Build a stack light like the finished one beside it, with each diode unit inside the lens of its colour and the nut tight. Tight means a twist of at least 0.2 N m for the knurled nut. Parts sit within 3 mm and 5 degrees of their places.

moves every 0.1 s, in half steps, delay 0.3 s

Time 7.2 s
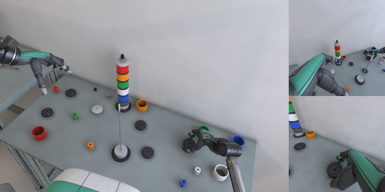C546 R561714384448585510520500598053t515512624i524580626m506580626r490540566l479539560e581691272 L432630389547585477455501411096t515512623i521394624m504394625r487393622l472396602e368660343

Rm500490498r500500497l501501497
R501488498t501521497i499489499m500489498r500500497l501500497
R501472498r500500497l500500498
R499452497r500500497l500500498
R498438499e499470506
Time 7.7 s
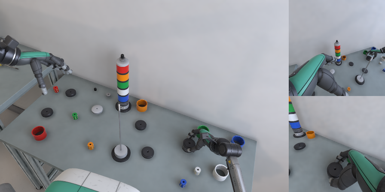C546 R561714384448585510520501598050t515515624i523580625m506579625r490540563l479539556e581691272 L432630389547585477455501411096t515512623i521394624m504394625r487393622l472396602e368660343

R494424499t501521496r500501497l500501498
R488412497
R475406495
R463408492r499501498l500501499
R451414489
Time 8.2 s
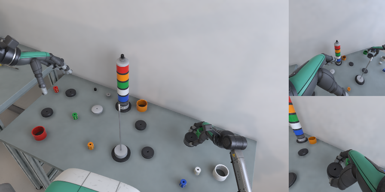C546 R560699384448585511520500598050t515515624i523579626m506579625r491540558l479540553e581685273 L432630389547585477455501411096t515512623i521394624m504394625r487393622l472396602e368660343

R443418487
R437420485r500502499l500501499
R432422480
R431422479
R432422480
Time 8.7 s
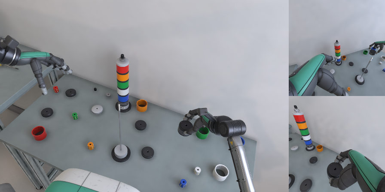C546 R549677381448585511520500598050t515515624i523579626m506579625r490542556l478541552e579676277 L432630389547585477455501411096t515512623i521394624m504394625r487393622l472396602e368660343

R433422483e477452514
R432422485
R430420484
R433426483
R435426484
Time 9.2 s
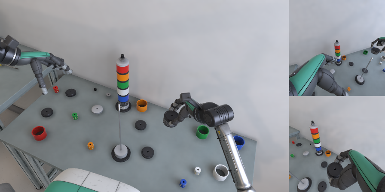C546 R531656377448585511520500598050t515515624i523579626m506579625r490543556l478542551e575665281 L432630389547585477455501411096t515512623i521394624m504394625r487393622l472396602e368660343

R434428486 L500498500
R432438489
R431454494
R438470495
R444482497
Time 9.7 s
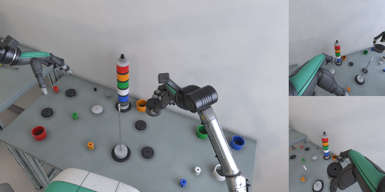C546 R513637374448585510520501598050t515515624i523579626m506579625r490543556l478542551e565653286 L432630389547585477455501411096t515512623i521394624m504394625r487393622l472396602e368659343

R455490497
R466492498
R479496499
R491498499
hold
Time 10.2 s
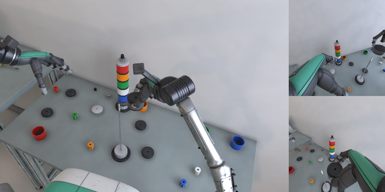C546 R499632373448585510520501598050t515515624i523579626m506579625r490543556l478542551e557646290 L432630389547585477455501411096t515512623i521394624m504394625r487393622l472396602e368659343

hold
R493500500
R482500503502500501500
R470502503
R463504503
R464504502
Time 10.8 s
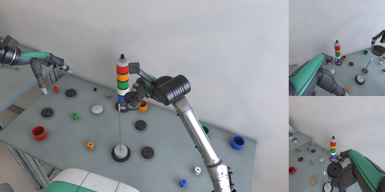C546 R496631373448585510520500598050t515515624i523579626m506579625r490543556l478542551e555645291 L432630389547585477455501411096t515512623i521394624m504394625r487393622l472396602e368659343

R469502500503500499500
R477500500
R483500501
hold
R497498501
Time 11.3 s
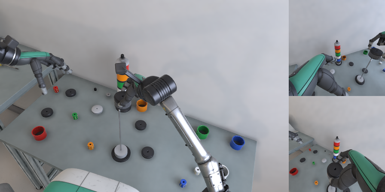C546 R488632375448585511520499598050t515515624i523579626m506579625r490543556l478542551e552644293 L432630389547585477455501411096t515512623i521394624m504394625r487393622l472396602e368659343

hold
hold
R499500497
R498502496
R499504497
R501504498
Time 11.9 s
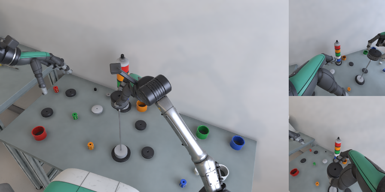C546 R486632375448585512520499598050t515515624i523579626m506579625r490543556l478542551e551644294 L432630389547585477455501411096t515512623i521394624m504394625r487393622l472396602e368659343

R500506500
R500506500
R501508498
R501506498
R501504498
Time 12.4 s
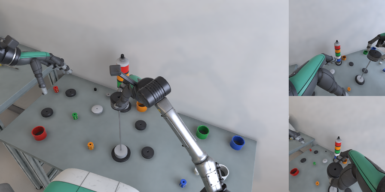C546 R485634375448584512520499598050t515515624i523579626m506579625r490543556l478542551e551645294 L432630389547585477455501411096t515512623i521394624m504394625r487393622l472396602e368659343

hold
hold
hold
R498504499
R498510499
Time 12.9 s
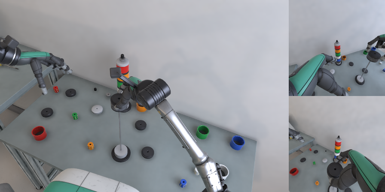C546 R485635375448585512520499598049t515515624i523579626m506579625r490543556l478542551e552646293 L432630389547585477455501411096t515512623i521394624m504394625r487393622l472396602e368659343

R501516498
R501522498
R501530498
R501538498
R501540498e517516494
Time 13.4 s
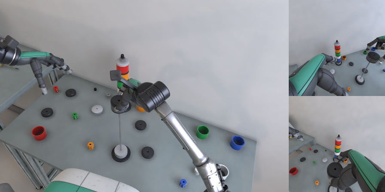C546 R485638375448584512520499598049t515515624i523579626m506579625r490543556l478542551e553647293 L432630389547585477455501411096t515512623i521394624m504394625r487393622l472396602e368659343

R501538498
R500540500
R498534499 L499494497500500500500
R499540497
R499540497
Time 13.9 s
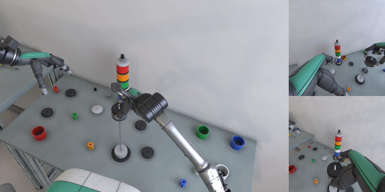C546 R485648375448584512520499598049t515515624i523580626m506579625r490543556l478542551e558651293 L432630390547585477455501411096t515512623i521394624m504394625r487393622l472396602e369661344

R500540500
R500534500
R501530498
R501526498
R501522498
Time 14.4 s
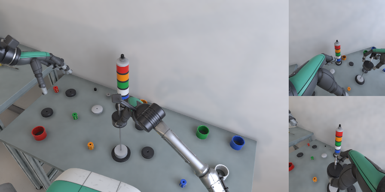C546 R485659375448584512520499598049t515515624i523579626m506579625r490543556l478542551e561656292 L432630389547585477455500411096t515512623i521394624m504394625r487393622l472396602e369660344

R499520497
hold
hold
hold
hold
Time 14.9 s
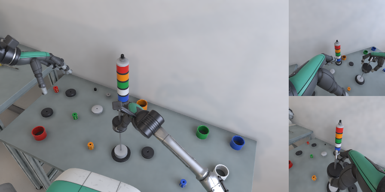C546 R485665375448584512520499598049t515515624i523580626m506579625r490543556l478542551e564659292 L432630389547585477455500411096t515512623i521394624m504394625r487393622l472396602e369660344

R501506498
R500514500
R500524500
R500528500
R498536499
R498542499
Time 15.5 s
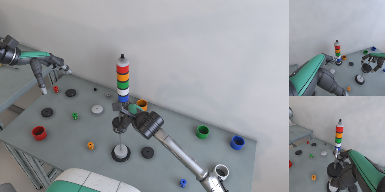C546 R485667375448585512520499598049t515515624i523579626m506579625r490543556l478542551e564660292 L432630389547585477455501411096t515512623i521394624m504394625r487393622l472396602e369660344

R498546499
R500546500
R498546499
R498546499
R498546499e508516495
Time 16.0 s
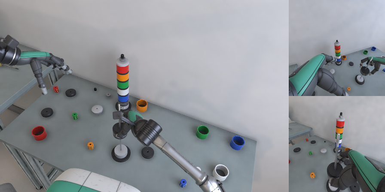C546 R485677375448584512520499598049t515515624i523579626m506579625r490543556l478542551e566665291 L432630389547585477455500411096t515512623i521394624m504394625r487393622l472396602e369660344

R500548500
R501544498
R502548501
R502546501
R501546498
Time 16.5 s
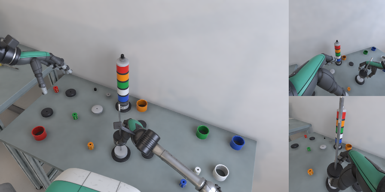C546 R485689375448585512520499598049t514515624i523579626m506579625r490543556l478542551e568670290 L432629389547585477455501411096t515512623i521394624m504394625r487393622l472396602e369660344

R501540498
R500534500
R500528500
R501520498
R499512497
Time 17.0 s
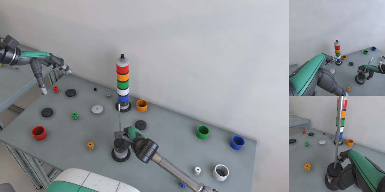C546 R485701375448584512520499598049t514515624i523579626m506579625r490543556l478542551e570676290 L432630389547585477455500411096t515512623i521394624m504394625r487393622l472396602e369660344

R498508499
hold
hold
Rt500516498i499492499m501492499
Rt500505500i500497500m500497500
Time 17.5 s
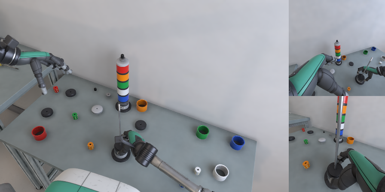C546 R485706375448584512520499598049t515515624i524579626m506579625r490543556l478542551e570678290 L432630389547585477455501411096t515512623i521394624m504394625r487393622l472396602e369660344

Rt500499500i500501500m500501500
Rt500499500i500501500
Rt500499500i500502500m500502500
Rt500498500i500502500m500502500
Rt500494500i500506500m500506500r500499501l500499501
Rt500489500i500510500m500510500r500499502
Rt500490500i500509500m500510500r500498506l501498505
Rr500499504l501499503
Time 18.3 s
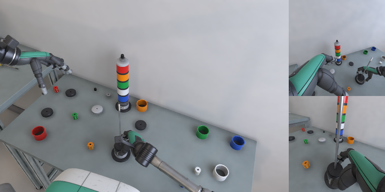C546 R485707375448585512520499598056t515512624i524582626m506582626r490543556l478542551e570678290 L432630389547585477455500411096t515512623i521394624m504394625r487393622l472396602e369660344

Rr500499507l501499506
hold
Rr500499503l500499504
Rr500500502
hold
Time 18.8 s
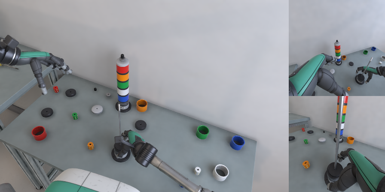C546 R485707375448585512520499598077t515501625i524592626m506593626r490541563l479540557e570678290 L432630389547585477455501411096t515512623i521394624m504394625r487393622l472396602e369660344

hold
R515492498
R532484493
R548476489
R559470487
R574468481e535488446
R584472473
